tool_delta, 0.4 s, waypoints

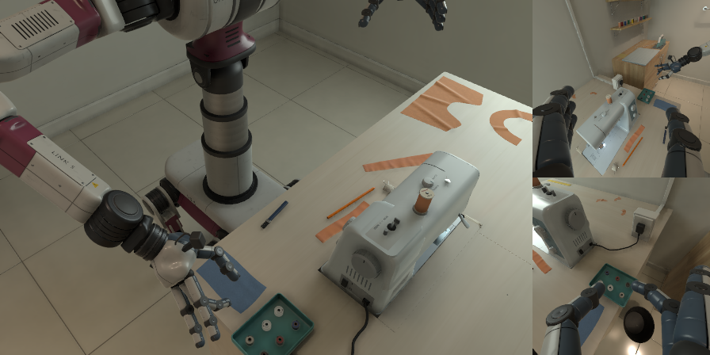R -70 680 383, 76 63 -19, -20 -6 -98, 37, tips 0 -32 145, 23 98 133, 0 22 147, -23 98 133. L 278 382 831, -12 38 -92, -97 16 20, 126, tips 0 76 145, 23 -74 147, 0 -74 147, -23 -74 147. Camera 885, 0 71 70, 100 0 0

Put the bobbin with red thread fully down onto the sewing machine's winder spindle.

R471497585506485500481t500513497i500504496m500489496r500504496 L500501500500500500500
